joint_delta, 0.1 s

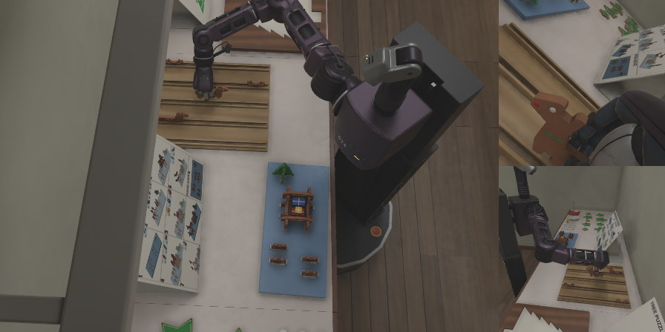R joints 108 110 -122 92 121 -65 -81, 280 -473 76, 0 0 -100, 61 79 0, 4, tips 12 31 104, 20 46 105, 5 47 105, -8 34 49, -18 33 44. Torso joints 655. Base. Camera 668 256 1485, -22 -29 -93, -80 60 0

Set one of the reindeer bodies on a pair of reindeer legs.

R500500500500500500500496t501509497i499494498m500495498r500501499l500501500 B500500500
